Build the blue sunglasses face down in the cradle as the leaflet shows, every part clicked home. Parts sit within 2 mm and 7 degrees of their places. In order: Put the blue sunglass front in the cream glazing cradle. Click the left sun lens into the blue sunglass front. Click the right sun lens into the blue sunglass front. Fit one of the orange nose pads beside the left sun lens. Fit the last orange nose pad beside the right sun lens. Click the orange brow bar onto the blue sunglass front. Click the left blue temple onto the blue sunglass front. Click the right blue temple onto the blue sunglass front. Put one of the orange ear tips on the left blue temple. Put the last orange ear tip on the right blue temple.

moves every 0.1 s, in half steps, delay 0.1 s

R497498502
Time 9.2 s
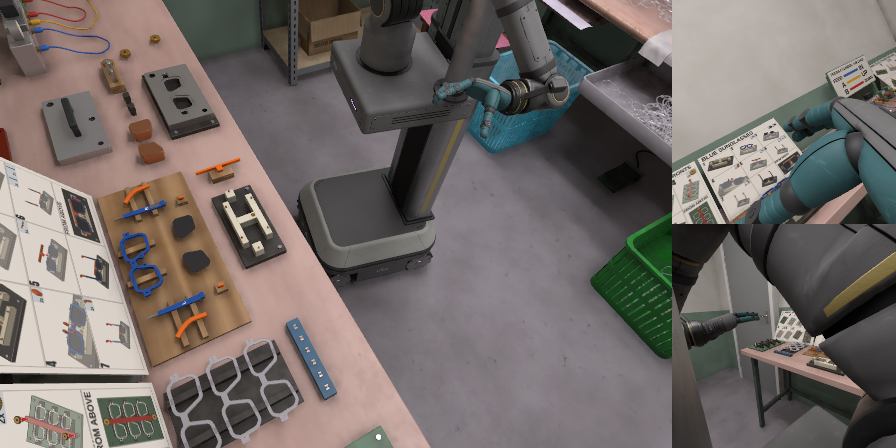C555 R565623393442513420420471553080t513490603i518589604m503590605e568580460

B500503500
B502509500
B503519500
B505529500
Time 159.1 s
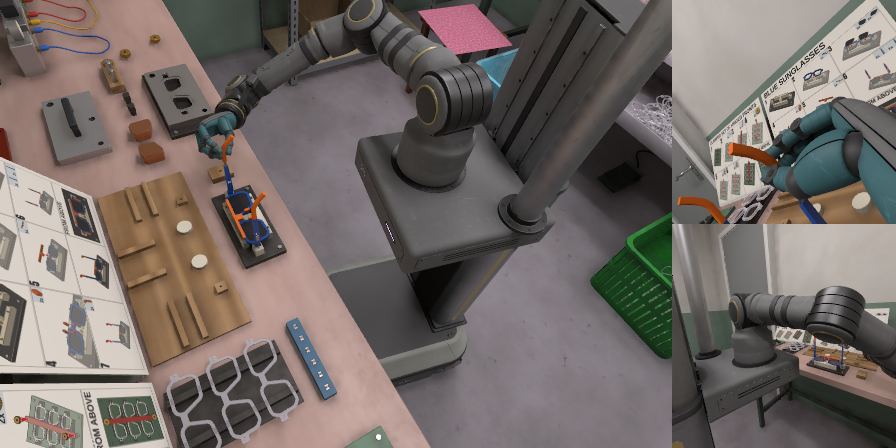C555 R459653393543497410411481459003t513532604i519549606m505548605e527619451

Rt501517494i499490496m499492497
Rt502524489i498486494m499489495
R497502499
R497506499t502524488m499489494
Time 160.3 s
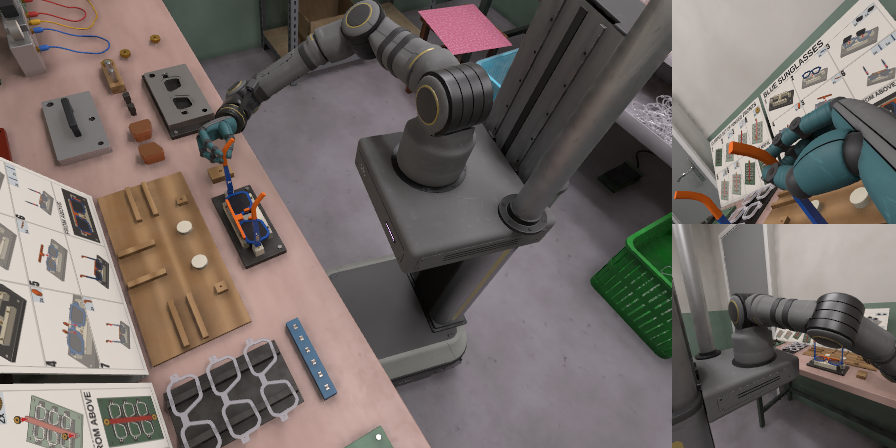C555 R459655393543495410411481459002t513533604i520549605m504547605e526622450

R497514499498500501500
R499510498m498490495
hold
hold
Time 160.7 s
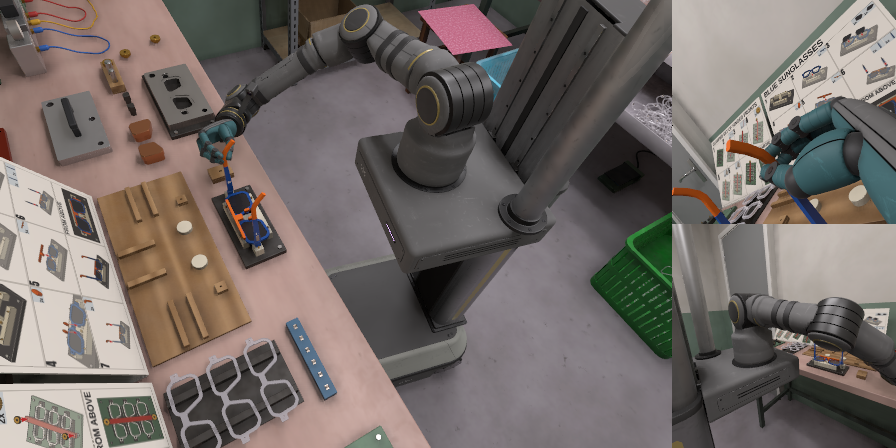C555 R459657393543494410411480459002t515533604i521549605m507547605e526624449

R500502500t499518492i497488495m499492496
R500498500t499506498i499496499m500497499
Rt500499500i500501500m501500500
Rt500498500m500501500
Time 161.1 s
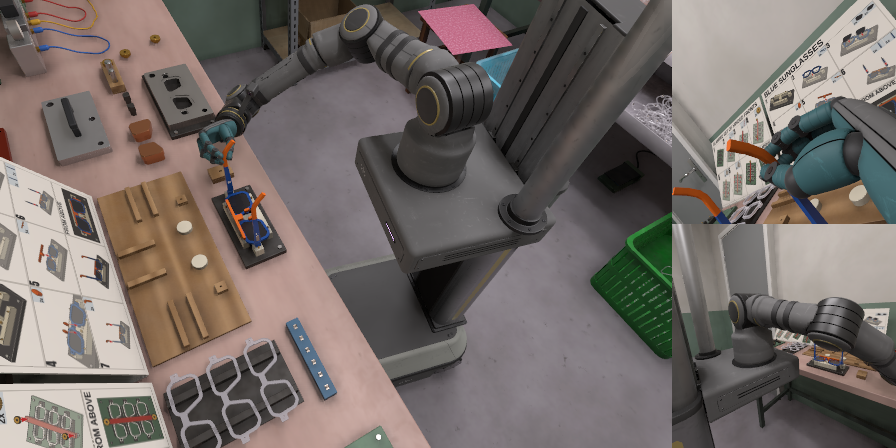C555 R459657393543494410411480459004t515532604i522550606m506548606e526624449

Rt500498500i500502500m500502500
Rt500498500i500502500m500502500
Rt499494500i500505500m500506500
Rt499493500i499505500
Rt498494500i499503500m499504500
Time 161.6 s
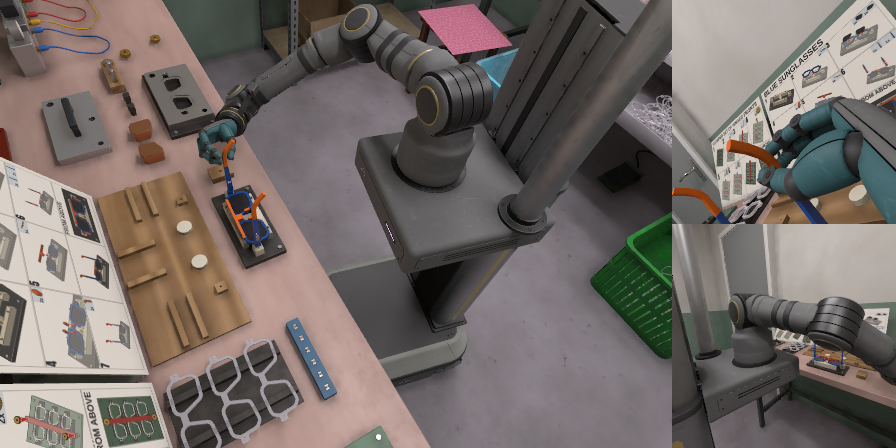C555 R459657393543494410411480458011t515529604i522553606m507551606e526624449

hold
R497498502t499498500m499502500
R488488520t499493500i499506499m500507499
R480476539t499490500i499510499m500510499
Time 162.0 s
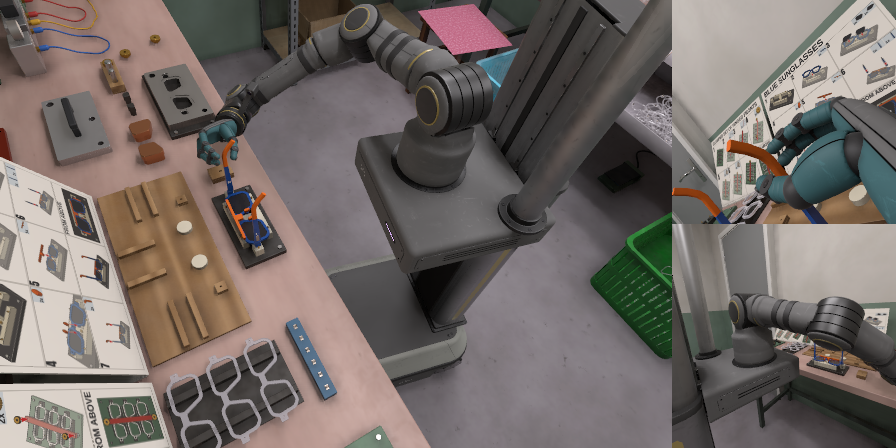C555 R459657393543494410411480458020t513523604i521556606m506556606e526624449

R479454544512502500500e501470506
R480438539526502501500i500505500m500505500
R486434528539504503500
R489438522547504506500
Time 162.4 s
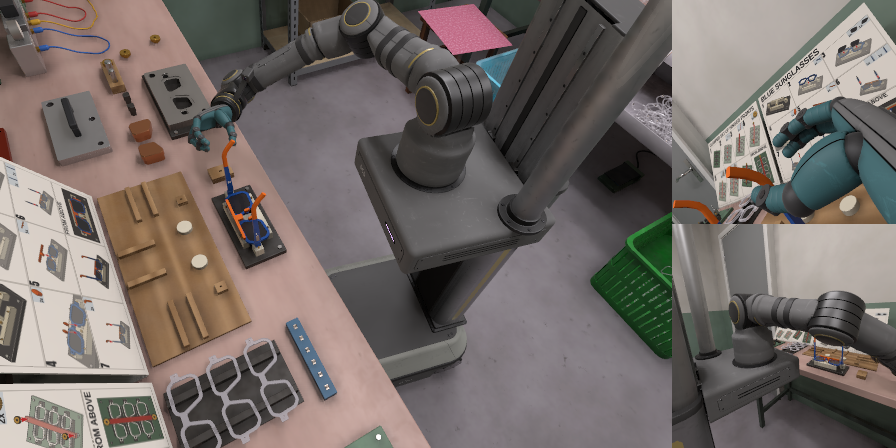C555 R456652399543499410411482458038t512514604i520565605m506565605e526620450

R492446518550504507500
R493450520551504506500
R490450524549504505500
R490452526546504504500
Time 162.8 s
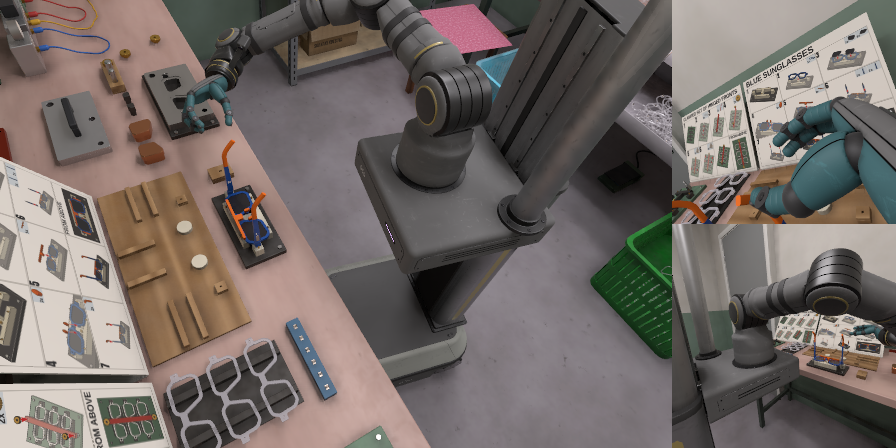C555 R455644402541520411411489456040t512513604i520566605m506566605e529604450

R491464521531502503500
hold
R498490505507500501500
hold
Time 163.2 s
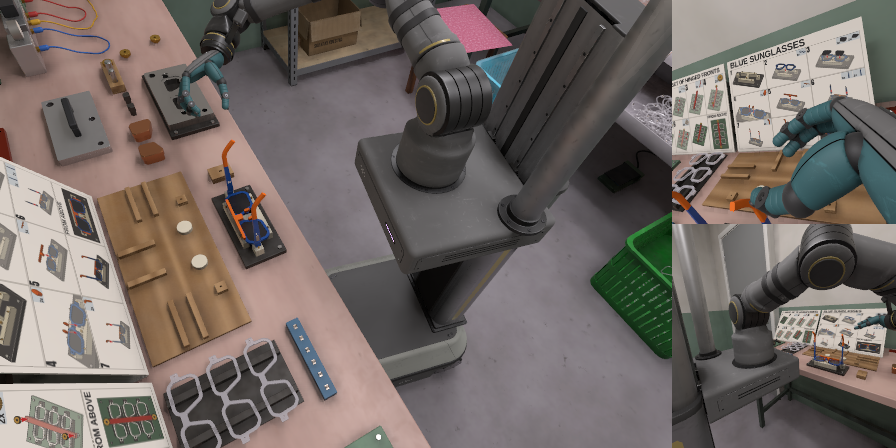C555 R453638406539541417410498457040t512513604i520566605m506566605e530593448

R500498500
hold
hold
hold
